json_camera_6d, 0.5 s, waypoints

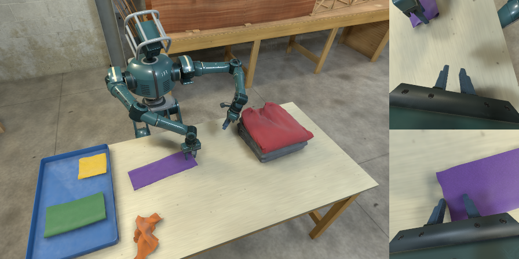R -25 167 1431, -3 72 69, -92 25 -31, 42. L 187 -20 1465, -40 75 54, 14 -53 84, 26. Base. Camera 1938, 0 -71 -70
{"right": {"position": [-0.025, 0.167, 1.431], "rotation": [0.394, 0.644, -0.656, -0.919, 0.250, -0.306], "gripper": 0.042}, "left": {"position": [0.187, -0.020, 1.465], "rotation": [-0.907, -0.409, -0.102, 0.143, -0.526, 0.838], "gripper": 0.026}, "base": [0.000, 0.000, 0.000]}

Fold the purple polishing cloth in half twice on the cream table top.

{"right": {"position": [-0.025, 0.175, 1.438], "rotation": [0.379, 0.649, -0.660, -0.925, 0.241, -0.294], "gripper": 0.042}, "left": {"position": [0.186, -0.020, 1.464], "rotation": [-0.905, -0.416, -0.093, 0.156, -0.526, 0.836], "gripper": 0.026}, "base": [0.000, 0.000, 0.000]}
